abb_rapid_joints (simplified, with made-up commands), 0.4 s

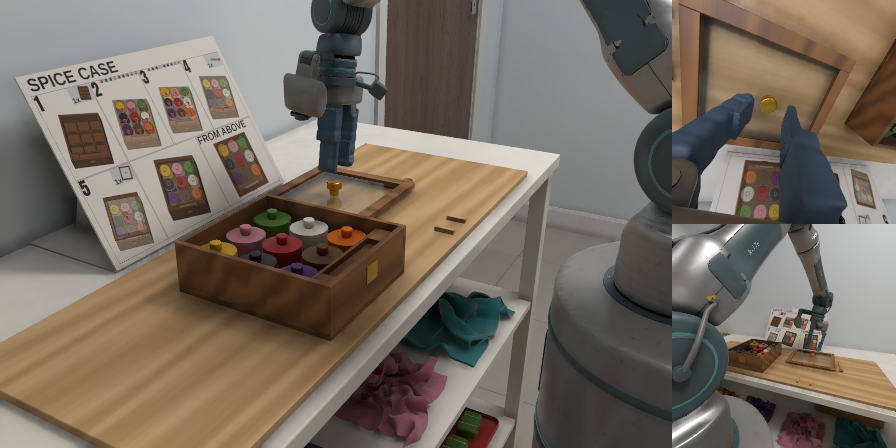R joints 3 36 93 12 55 -25, 605 11 885, -5 17 -98, -25 95 18, 38. Torso joints 107. Base. Camera -175 806 1270, 63 -66 -41, -72 -69 0
MoveAbsJ [3.0,35.9,93.4,11.8,54.6,-25.0], v10, fine, tool0;
g_MoveTo 38.1;
Set_torso [106.7];
Set_base [0.0,0.0,0.0];

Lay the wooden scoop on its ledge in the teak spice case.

MoveAbsJ [3.0,38.0,94.0,12.2,52.0,-25.6], v60, fine, tool0;
Set_base [0.1,-0.1,0.0];
